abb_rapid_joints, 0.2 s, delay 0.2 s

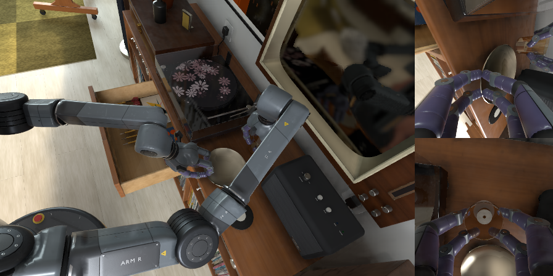R joints 54 56 -19 58 -134 100 -72, 700 -639 220, 12 -10 -99, -59 -80 1, 54, tips 22 -36 175, 22 37 175, -22 18 172, -22 -18 173. L joints 67 -17 -74 64 -131 56 15, 534 -493 191, 31 -61 -73, 34 -65 68, 0, tips 22 4 174, 22 -12 174, -22 -10 175, -22 6 174. Torso joints 403. Camera 155 -528 965, 54 8 -84, 35 -93 14
T_ROB_R: MoveAbsJ [53.7,55.5,-19.0,58.4,-134.1,100.3,-71.7], vmax, fine, tool0;
T_ROB_R: g_MoveTo 54.1;
T_ROB_R: Set_thumb [22.3,-36.5,174.7];
T_ROB_R: Set_index [22.1,36.8,174.7];
T_ROB_R: Set_middle [-22.1,18.5,172.3];
T_ROB_R: Set_ring [-22.1,-18.5,172.5];
T_ROB_L: MoveAbsJ [66.5,-17.0,-74.2,64.1,-131.0,56.2,15.1], vmax, fine, tool0;
T_ROB_L: g_MoveTo 0.0;
T_ROB_L: Set_thumb [21.9,4.1,174.0];
T_ROB_L: Set_index [22.1,-11.6,174.1];
T_ROB_L: Set_middle [-22.1,-9.8,174.6];
T_ROB_L: Set_ring [-22.1,6.3,174.3];
Set_torso [403.2];

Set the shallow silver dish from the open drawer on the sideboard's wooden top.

T_ROB_R: MoveAbsJ [53.6,55.6,-19.0,58.6,-134.0,100.3,-71.7], vmax, fine, tool0;
T_ROB_R: g_MoveTo 57.7;
T_ROB_R: Set_thumb [22.4,-39.0,174.7];
T_ROB_R: Set_index [22.1,39.0,174.9];
T_ROB_R: Set_middle [-22.1,21.0,172.3];
T_ROB_R: Set_ring [-22.1,-20.9,172.6];
T_ROB_L: MoveAbsJ [66.6,-17.0,-74.1,64.2,-130.8,56.4,15.1], vmax, fine, tool0;
T_ROB_L: Set_thumb [21.7,6.5,174.4];
T_ROB_L: Set_index [22.1,-13.8,174.4];
T_ROB_L: Set_middle [-22.1,-11.8,175.0];
T_ROB_L: Set_ring [-22.1,8.3,174.7];
